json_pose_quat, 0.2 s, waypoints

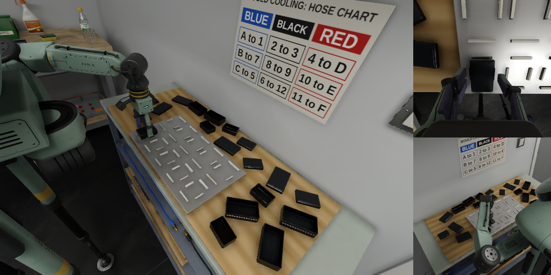R 488 132 907, 1 0 -100, 0 -100 0, 64. Base. Camera 280 -469 1392, 51 57 -65, 78 -62 7
{"arm": {"position": [0.488, 0.132, 0.907], "rotation": [0.001, -1.000, 0.001, -0.003], "gripper": 0.064}, "base": [0.000, 0.000, 0.000]}

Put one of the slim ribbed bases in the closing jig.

{"arm": {"position": [0.490, 0.132, 0.912]}}
